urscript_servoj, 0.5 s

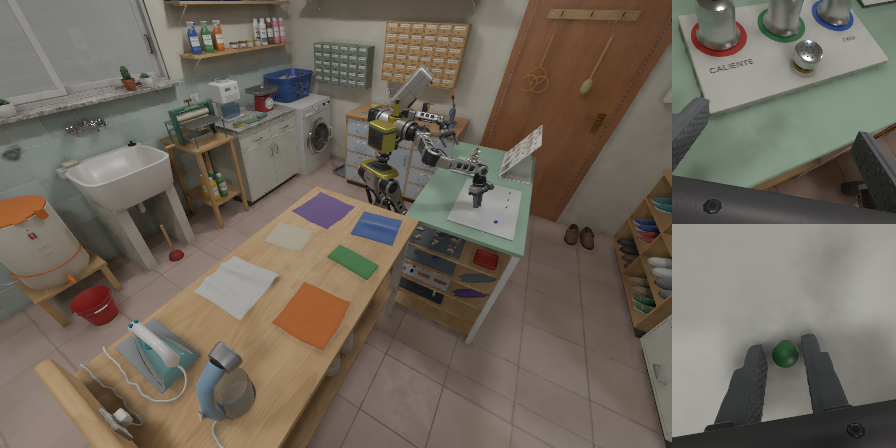R joints 90 131 -104 99 -106 70 64, 97 -678 873, -1 -26 -97, -100 4 0, 28. L joints 84 5 -93 56 -48 54 115, 519 -142 952, -11 -77 -63, -99 14 0, 110. Torso joints 393. Base. Camera -1332 -1322 1797, 44 64 -63, 83 -56 1
servoj([1.5707, 2.2809, -1.8070, 1.7238, -1.8484, 1.2137, 1.1242]) # right
rq_move(190) # right
servoj([1.4664, 0.0855, -1.6180, 0.9693, -0.8401, 0.9404, 2.0086]) # left
rq_move(0) # left
set_torso([0.393])
set_base([0.000, 0.000, 0.0000])

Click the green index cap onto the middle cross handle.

servoj([1.5696, 2.2841, -1.8066, 1.7282, -1.8489, 1.2133, 1.1253]) # right
rq_move(218) # right
set_base([0.000, 0.000, 0.0001])
